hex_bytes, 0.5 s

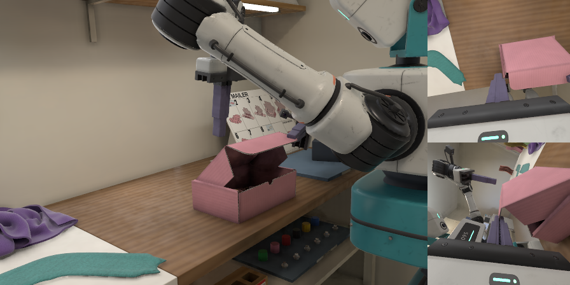R 203 205 1030, -45 6 -89, -15 98 14, 2. L 6 153 889, -11 99 10, 70 0 71, 0. Base. Camera 380, -1 20 98, 100 4 0

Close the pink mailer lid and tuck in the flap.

7C19108156D87FD452FFF82096F84180D741804FF0800800800
